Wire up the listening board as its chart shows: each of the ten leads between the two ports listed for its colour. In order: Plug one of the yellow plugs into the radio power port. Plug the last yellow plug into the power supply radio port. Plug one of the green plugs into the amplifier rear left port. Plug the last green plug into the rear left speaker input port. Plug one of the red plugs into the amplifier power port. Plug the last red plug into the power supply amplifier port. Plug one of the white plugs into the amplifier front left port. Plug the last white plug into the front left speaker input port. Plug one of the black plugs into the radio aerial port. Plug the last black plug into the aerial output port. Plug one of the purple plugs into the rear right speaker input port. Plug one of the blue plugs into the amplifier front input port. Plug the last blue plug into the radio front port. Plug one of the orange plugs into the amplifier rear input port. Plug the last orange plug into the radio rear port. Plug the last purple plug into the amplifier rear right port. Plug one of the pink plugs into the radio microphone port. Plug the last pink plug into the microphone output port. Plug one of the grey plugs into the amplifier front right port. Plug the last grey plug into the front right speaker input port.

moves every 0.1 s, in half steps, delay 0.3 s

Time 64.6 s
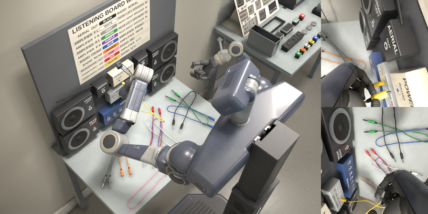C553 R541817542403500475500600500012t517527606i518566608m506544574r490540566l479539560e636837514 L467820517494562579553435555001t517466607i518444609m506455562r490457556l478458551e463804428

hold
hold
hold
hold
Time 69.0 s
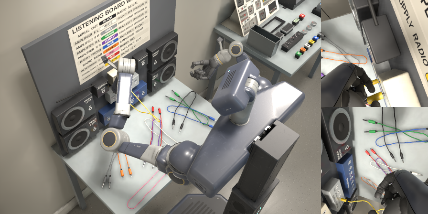C553 R541817542403500475500600500012t517527606i518566608m506544574r490540566l479539560e636837514 L462820522515565575547429552007t517469607i518437608m507457573r490459564l478461558e464802430

L509502493509492507500r500501501
L507500493507494505500
hold
L502498498
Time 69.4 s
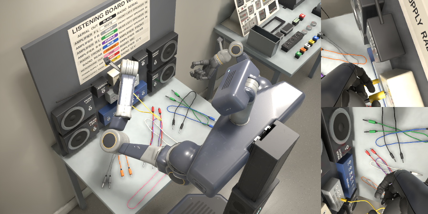C553 R541817542403500475500600500012t517527606i518566608m506544574r490540566l479539560e636837514 L463820521509562578548429552007t518469606i518437608m507457574r490459565l479461560e463804428

L502500498
hold
Lt500495500i501505499
hold
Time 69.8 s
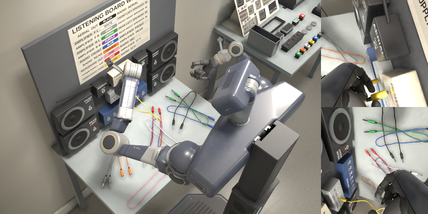C553 R541817542403500475500600500012t517527606i518566608m506544574r490540566l479539560e636837514 L464820521506561579548429551007t518469606i518437608m507457574r490460566l479461560e463805428

Li501505500
Lt500500501i499500500
Lt500498497i500505497m500500499r500500499l500499499
Lt501491494i502510494m500500497r500500497l500500497
Lt502487492i503514492
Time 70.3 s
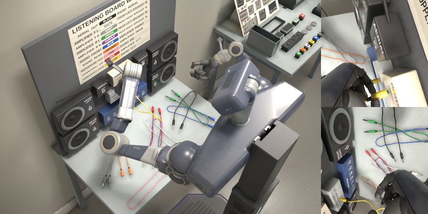C553 R541817542403500475500600500012t517527606i518566608m506544574r490540566l479539560e636837514 L464820521506561579548429551001t518465606i519441608m507457574r490460566l479461560e463805428

Lt501489494i502512494m500500497r500500497l501500497
Lt501492496i502509496m500500497r500500497l501499497
Lt501493496i502508496m500500497r500500497
Lm500500497r500500497l500500498
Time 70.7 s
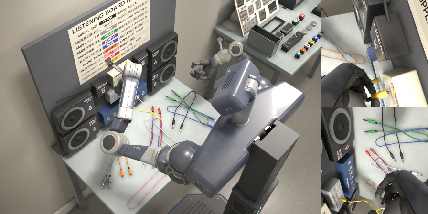C553 R541817542403500475500600500012t517527606i518566608m506544574r490540566l479539560e636837514 L464820521506561579548429551001t518465606i519442607m507457571r490460563l479461557e463805428

Lm500500497r500500497l500500498
hold
L498498500t500490495i501510494m500500497r499499498l500499498
L494498503t501488494i502512493m500499498
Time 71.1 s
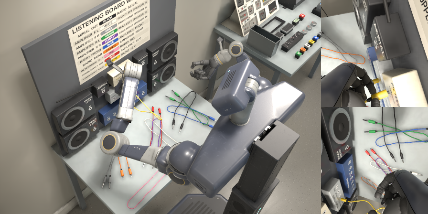C553 R541817542403500475500600500012t517527606i518566608m506544574r490540566l479539560e636837514 L464820521506561579548429551001t518465606i519442608m507457568r491460560l479460554e463805428

L495496505t501487493i502513492m500499498l500499499
L495492507t503485491i501515490m500499499r500499499l500499499
L497488506t504484490i497516489m500499499
L497490504r500498499
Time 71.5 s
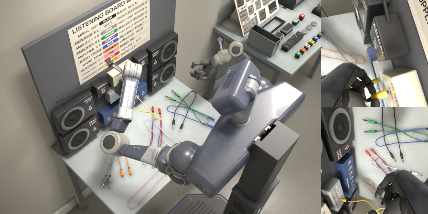C553 R541817541403500475500600500012t517527606i518566608m506544574r490540566l479539560e636837514 L464820521506561579548429551001t517465606i521442608m507456564r490459557l479460552e464805428

Lt505483490
L496494502
L497498504
L499502508
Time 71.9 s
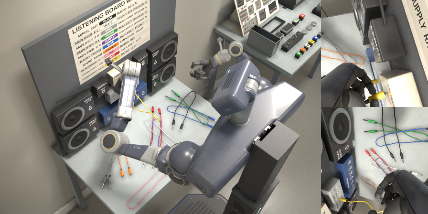C553 R541817542403500475500600500012t517527606i518566608m506544574r490540566l479539560e636837514 L462819522506561579548429552002t516465606i519442608m507455563r490458556l478459551e464804429

L499504510
L497502510
hold
L493496507
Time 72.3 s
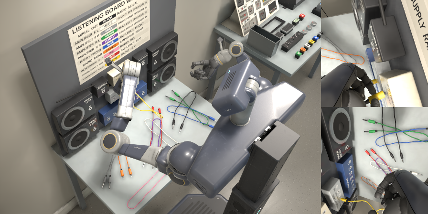C553 R541817541403500475500600500012t517527606i518566608m506544574r490540566l479539560e636837514 L463819522506561579548429551002t517465606i519442608m507455563r490457556l478459551e464804429

L491496507
L491496509
hold
hold
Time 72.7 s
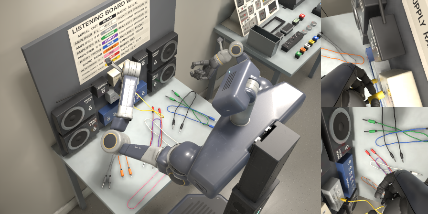C553 R541817541403500475500600500012t517527606i518566608m506544574r490540566l479539560e636837514 L462820522506561579548429551002t517465606i519442607m507455563r490457556l478459551e464804429

hold
hold
hold
hold
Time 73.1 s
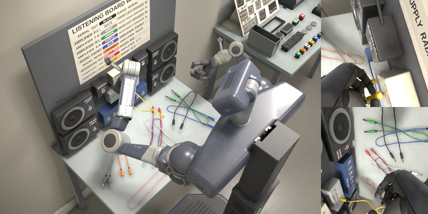C553 R541817541403500475500600500012t517527606i518566608m506544574r490540566l479539560e636837514 L462820523506561579548429552001t517464606i518442608m507455563r490457556l478459551e464804429

hold
hold
L498496500t504485492i503515491
L500498496t501493497i501507497
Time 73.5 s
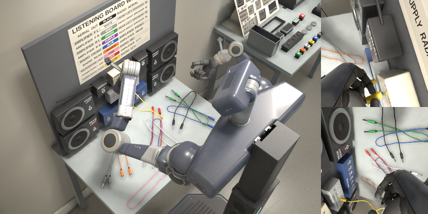C553 R541817541403500475500600500012t517527606i518566608m506544574r490540566l479539560e636837514 L462820523506561579548429552001t517464606i518442608m507455563r490457556l478459551e464804429

L502498496t500501500i500499500
Lt500502500i500498500
Lt500504500i500497499
Li500498500
Lt500501500
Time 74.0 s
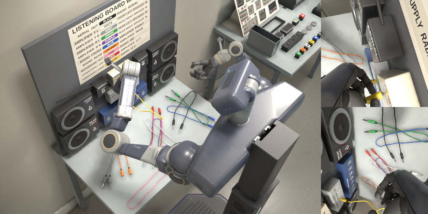C553 R540817542403500475500600500012t517527606i518566608m506544574r490540566l479539560e636837514 L462820523506561579548429551002t517465606i518441608m507455563r490457556l478459551e464804429

Li499499500m500501502r500501502l500501501
L502500496t501500500i500499500m500501506r500500504l500501503
L503502494i500499500r500501503
L507502491m500500506r500502506l501501505
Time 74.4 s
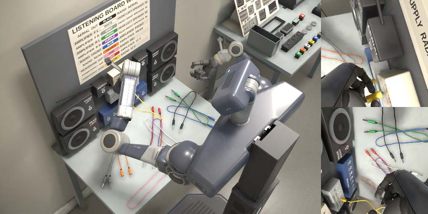C553 R541817542403500475500600500012t517527606i518566608m506544574r490540566l479539560e636837514 L462820523506561579548429551006t517468606i518439608m507455563r490457556l478459551e464804429

L509500489m500500506
L507500491r500501505l500500503
L503500494r500500502l500500502
Lr500500502l500500502
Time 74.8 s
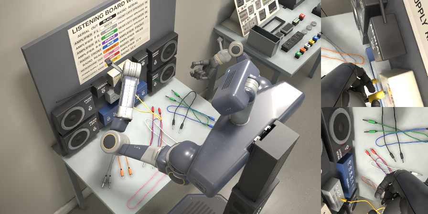C553 R541817542403500475500600500012t517527606i518566608m506544574r490540566l479539560e636837514 L463820522506561579548429551006t518468606i518438608m507456570r490459562l479460556e464805429

hold
hold
hold
hold
L500498500
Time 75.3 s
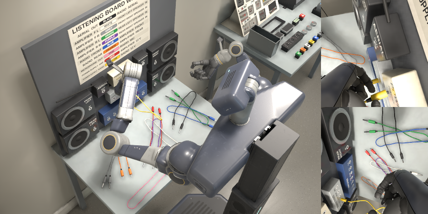C553 R541817542403500475500600500012t517527606i518566608m506544574r490540566l479539560e636837514 L464820521506561579548429551006t518468606i518437608m507456574r490460566l478460559e464805428

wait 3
Lt500495501i500505500
hold
Lt500496500i501505500
Lt500502499i500502499
Lt501495495i502508495m500500499r500500498l501500499
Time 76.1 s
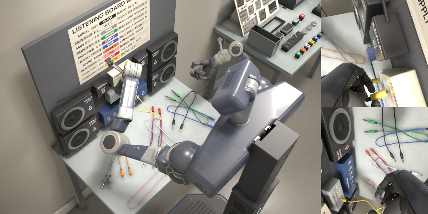C553 R541817542403500475500600500012t517527606i518566608m506544574r490540566l479539560e636837514 L464820521506561579548429551005t518467606i518439608m507456574r490460566l478460559e464805428

Lt502488492i503513491m500500497r500500497l501500497
Lt502484491i503515491r500500497
Li502515490m500500497r500500497l500500498
Lt501483491i502517490m500500497r500500497l500500498
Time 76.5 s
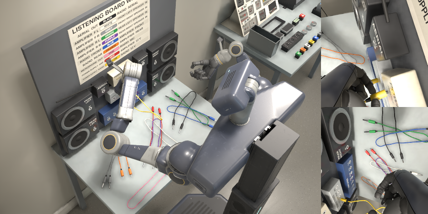C553 R541817542403500475500600500012t517527606i518566608m506544574r490540566l479539560e636837514 L464820521506561579548429551001t518465606i518442608m507456573r490460566l479460559e464805428

Lt501486492i502514491m500500497r500500497l501499498
Lt501487493i502514492m500500497r500500497l501499498
Lt502485491i503516490m500500497r500499497l500499498
Lm500500497l500500498
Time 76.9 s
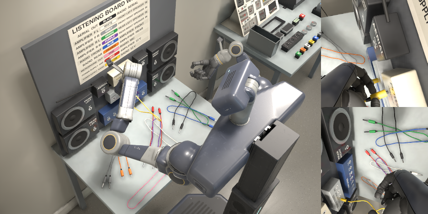C553 R541817542403500475500600500012t517527606i518566608m506544574r490540566l479539560e636837514 L464820521506561579548429551000t518464606i519442608m507456569r490460561l479460555e464805428

Lt502490494i503511493m500500497r500499498l500500498
L498500500t501493496i502508495m500500497r500499498l500499498
L495498505i501509495m500499498
L495492507t501491495i500511493r499499499
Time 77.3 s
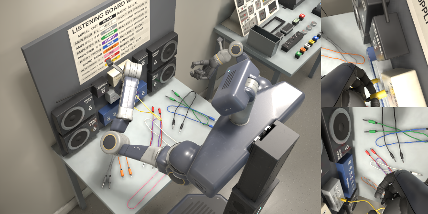C553 R541817542403500475500600500012t517527606i518566608m506544574r490540566l479539560e636837514 L464820521506561579548429551000t517464606i518442608m507456565r490459558l479459552e464805428

L495490505t502489494i502513493r499498499
L492492503t503487493i503514492
L492492503t503485492i503516490
L492492503t504484491i504517489
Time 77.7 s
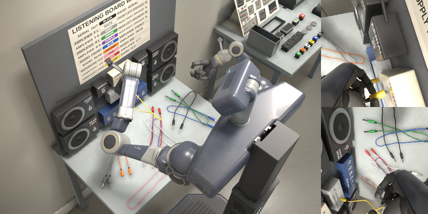C553 R541817541403500475500600500012t517527606i518566608m506544574r490540566l479539560e636837514 L463820522506561579548429551001t517464606i518442608m507455562r490458556l478458551e464804429

L493496505
L497500508e498490502
L497504512e500494502
hold
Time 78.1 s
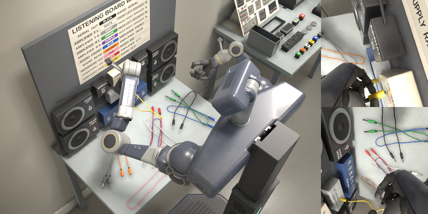C553 R541817541403500475500600500012t517527606i518566608m506544574r490540566l479539560e636837514 L463819522506561579548429552001t517464606i518441608m507455562r490457556l478458551e464804429

L493500509
L491496507
L491494507
L489494507502500502500
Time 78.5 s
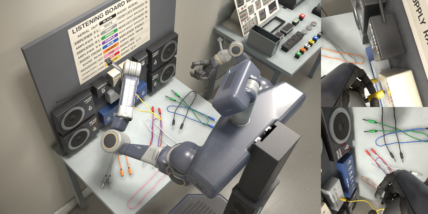C553 R541817541403500475500600500012t517527606i518566608m506544574r490540566l479539560e636837514 L463820523506561579548429551000t517464606i518441608m507455562r490457556l478458551e464803429

hold
L491494507
hold
hold
